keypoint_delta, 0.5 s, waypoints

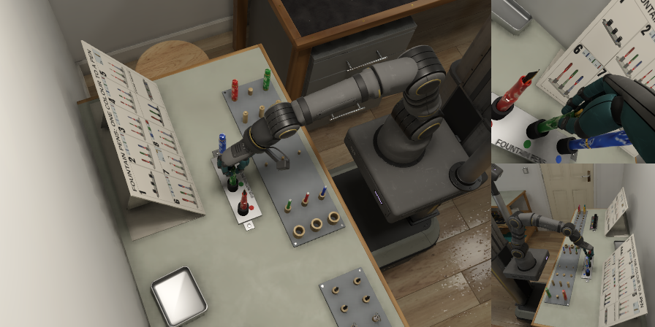R 10 1183 543, 1 100 1, -98 1 -20, 3, tips 14 32 104, 19 48 105, 3 47 105. Base. Camera 2148, 3 90 43, 100 -3 0

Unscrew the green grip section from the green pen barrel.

R500499502485500509512500486t499513495i498492497m501497498 B500500500
